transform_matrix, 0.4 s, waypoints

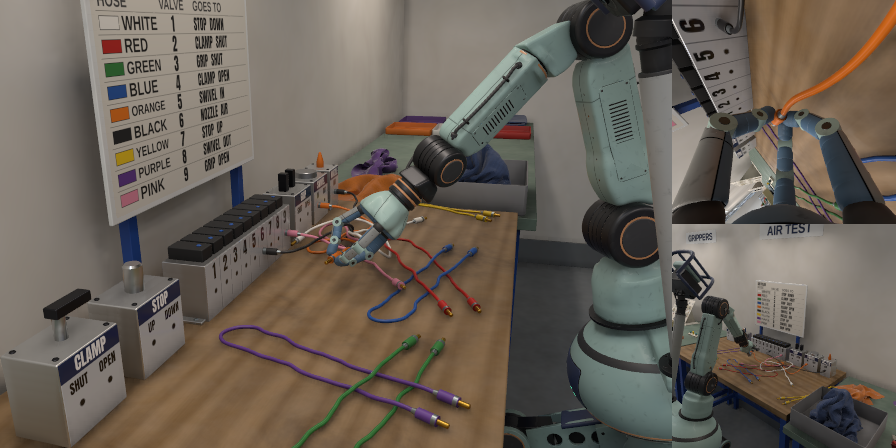R 476 202 63, 65 35 -68, -76 33 -56, 5, tips 0 -19 146, 5 3 145, -4 4 145. Base. Camera 179 1203 461, 28 -91 -30, -96 -29 -1
matrix: -0.027 -0.762 0.647 0.476 -0.878 0.327 0.348 0.202 -0.477 -0.559 -0.678 0.063; gripper: 0.005; thumb: 0.000 -0.019 0.146; index: 0.005 0.003 0.145; middle: -0.004 0.004 0.145
base: 0.000 0.000 0.000

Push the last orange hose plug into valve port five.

matrix: -0.373 -0.776 0.508 0.517 -0.795 0.550 0.257 0.209 -0.479 -0.308 -0.822 0.072; gripper: 0.031; thumb: 0.000 0.008 0.130; index: -0.025 -0.015 0.116; middle: 0.027 -0.015 0.115
